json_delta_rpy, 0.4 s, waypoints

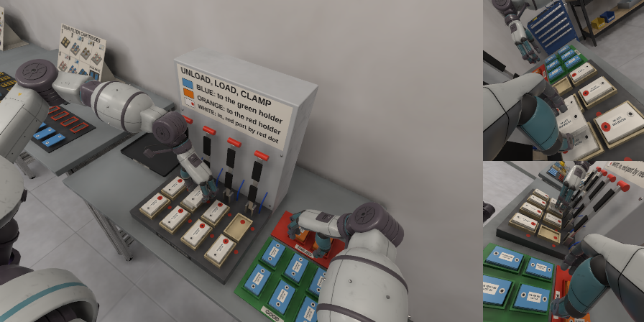R 655 -558 96, 0 0 -100, 27 96 0, 63, tips 21 16 153, 30 99 155, 5 100 155. L 625 -165 82, -1 1 -100, 0 100 1, 45, tips 21 -24 153, 29 -89 155, 5 -90 154. Base. Camera 224 -557 795, 62 35 -70, 54 -84 6

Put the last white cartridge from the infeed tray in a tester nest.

{"right": {"position": {"x": -0.1, "y": -0.1, "z": -0.2}, "rotation": {"roll": 0.1, "pitch": 0.0, "yaw": 0.0}, "thumb": {"thumb_x": 0.1, "thumb_y": -0.5, "thumb_z": 0.0}, "index": {"index_x": -0.1, "index_y": -0.3, "index_z": 0.0}, "middle": {"middle_x": 0.0, "middle_y": 0.2, "middle_z": -0.1}}, "left": {"position": {"x": 1.1, "y": -121.7, "z": -1.7}, "rotation": {"roll": -0.5, "pitch": -0.4, "yaw": 0.1}, "grip": 0.25, "thumb": {"thumb_x": 0.0, "thumb_y": -18.0, "thumb_z": -3.0}, "index": {"index_x": 0.6, "index_y": 11.2, "index_z": -2.4}, "middle": {"middle_x": 0.3, "middle_y": 5.0, "middle_z": -1.4}}, "base": {"forward": 0.0, "left": -0.1, "turn_left": 0.0}}
